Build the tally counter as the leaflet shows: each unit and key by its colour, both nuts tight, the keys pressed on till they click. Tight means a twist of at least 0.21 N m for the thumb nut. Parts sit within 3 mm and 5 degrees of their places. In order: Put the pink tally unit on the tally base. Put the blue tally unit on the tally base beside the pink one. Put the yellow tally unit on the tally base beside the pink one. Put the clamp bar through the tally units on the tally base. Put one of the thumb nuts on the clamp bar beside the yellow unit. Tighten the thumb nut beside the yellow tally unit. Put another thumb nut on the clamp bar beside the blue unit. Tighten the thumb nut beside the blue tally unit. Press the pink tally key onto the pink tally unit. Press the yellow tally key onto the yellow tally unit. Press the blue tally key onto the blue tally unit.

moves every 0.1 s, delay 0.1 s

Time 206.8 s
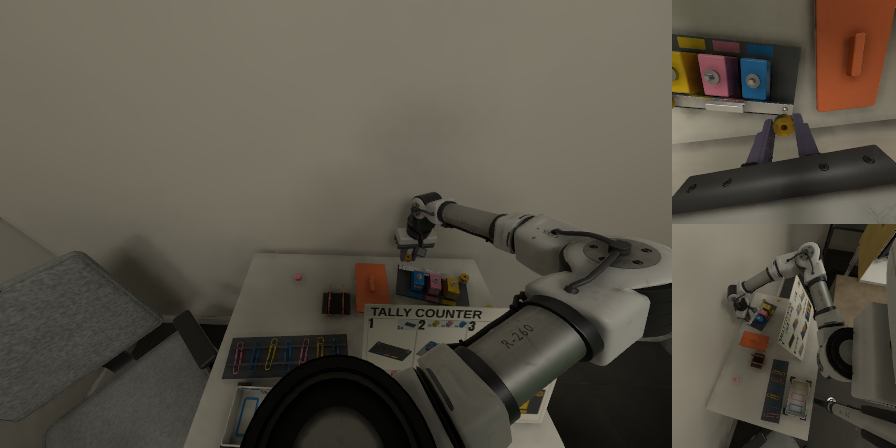C544 R562655363500600500400500494027e583558284

R499512500
R499509500
R500504500
hold
hold
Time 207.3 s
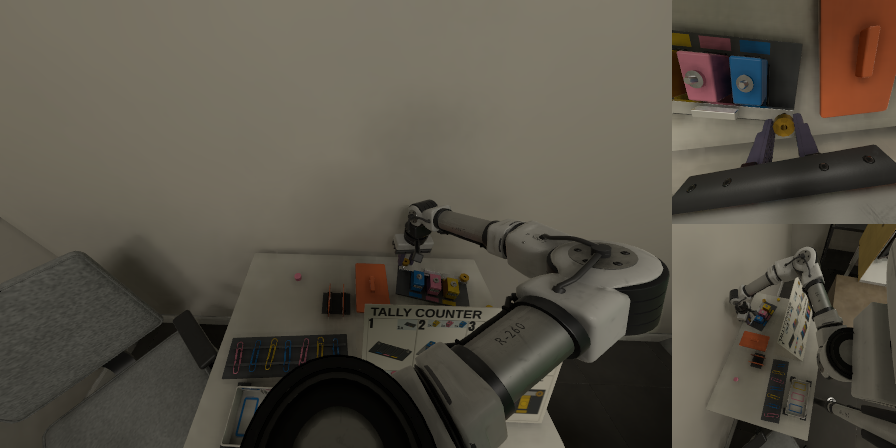C544 R562661363500600500400500494027e583561286

hold
R500500500
R500501500
R500502500
R500502500
R500502500
R500502500
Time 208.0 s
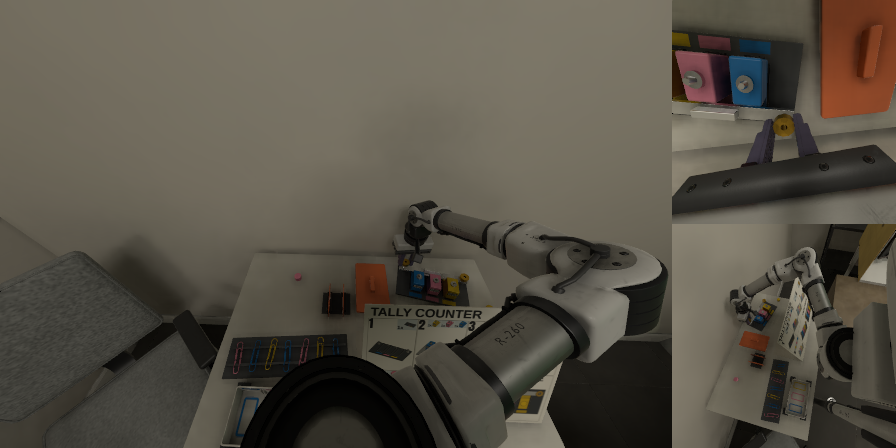C544 R562662363500600500400500494027e583562286

hold
R500501500
R500502500
hold
R499502500
